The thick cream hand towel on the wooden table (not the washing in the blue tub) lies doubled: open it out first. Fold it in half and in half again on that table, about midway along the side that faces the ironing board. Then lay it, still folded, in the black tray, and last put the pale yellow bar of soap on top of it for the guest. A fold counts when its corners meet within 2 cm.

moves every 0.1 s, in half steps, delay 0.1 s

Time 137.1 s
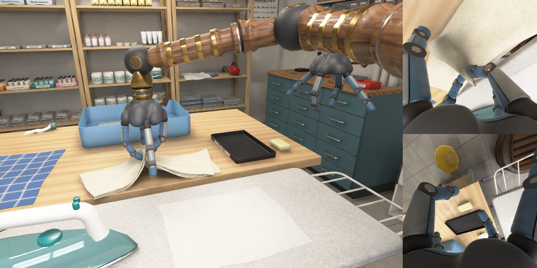C521 R608561480500600500422500438075t500453679i646500657m500547679r354500657e711490461 L457586440500600500595500530006t500504675i616500677m500478677r384500677e559497423

L500422500
L497422500
L493424500498500501500
L487422502500500503500e487470492
L476416505499500506500e480468490
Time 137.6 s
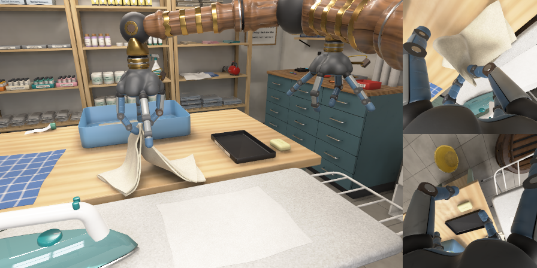C521 R608561480500600500422500438075t500453679i646500657m500547679r354500657e711490461 L456565441499600500595501530006t500504675i616500677m500478677r384500677e559487422

L469410506498498507500e472472489
L465408507496498508500e470476487
L462410506497498510500e468476487
L453424498497498512500e460482487
L444442489497500512500
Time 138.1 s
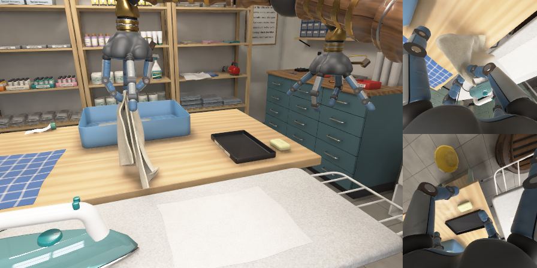C521 R608560480500600500422500438075t500453679i646500657m500547679r354500657e711490461 L445541443491600497595509531006t500503675i616500677m500478677r384500677e554477419

L438462482497500512500
L437480477497500512500
L447490480497500510500
L464494485499500508500t500485490
L484496492e488506497
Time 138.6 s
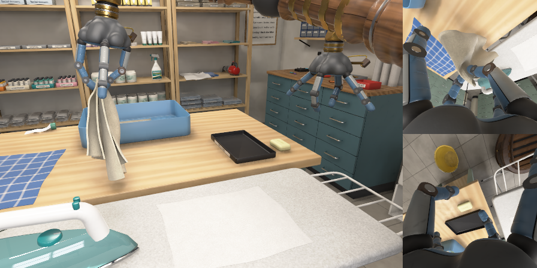C521 R608561480500600500422500438075t500453679i646500657m500547679r354500657e711490461 L429533438482598493593519531006t500503675i616500677m500477677r384500677e543478416

Le493500498
hold
hold
hold
hold
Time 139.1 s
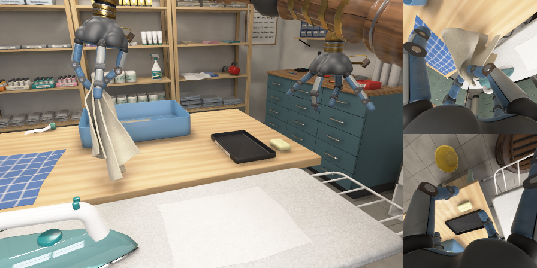C521 R608560480500600500422500438075t500453679i646500657m500547679r354500657e711490461 L428533438480598494593521531006t500503675i616500677m500477677r384500677e542477415

L500498497
hold
L502498496
hold
hold
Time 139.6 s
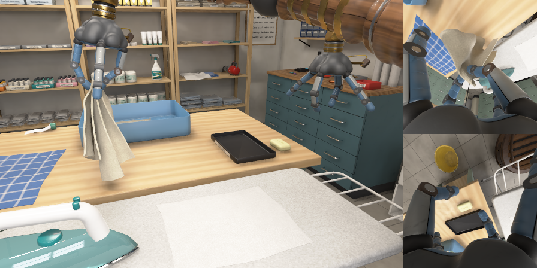C521 R608561480500600500422500438075t500453679i646500657m500547679r354500657e711490461 L427533438480598494593521531006t500503675i616500677m500477677r384500677e542477415

hold
hold
hold
hold
hold
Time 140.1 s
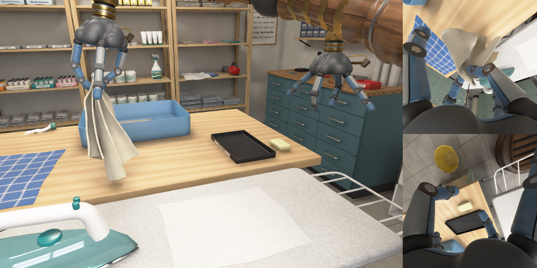C521 R608561480500600500422500438075t500453679i646500657m500547679r354500657e711490461 L427533438480598494593521531006t500503675i616500677m500477677r384500677e542477415

hold
hold
hold
hold
hold
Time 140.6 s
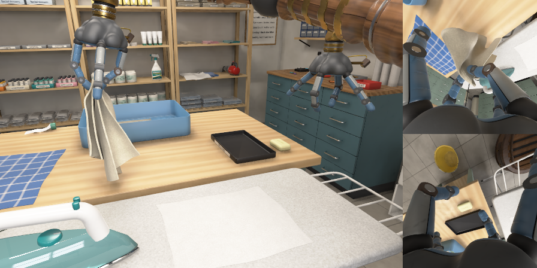C521 R608561480500600500422500438075t500453679i646500657m500547679r354500657e711490461 L427533438480598494593521531006t500503675i616500677m500477677r384500677e542477415

L506508508498500507500
L510522517495500516500
L521536527493500523500
L529544531491500527500
L549556528489500528500e595574533
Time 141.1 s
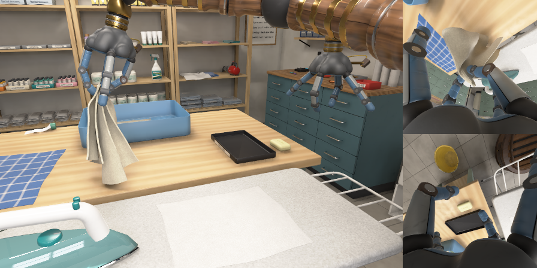C521 R608561480500600500422500438075t500453679i646500657m500547679r354500657e711490461 L429540442468594490589533530006t500502675i616500677m500477677r384500677e550484419

L569564521489500528500e619578528
L580568517491500527500
L582572513491500524500
L578576511493500520500m500529482e600590499
L574576509495500516500
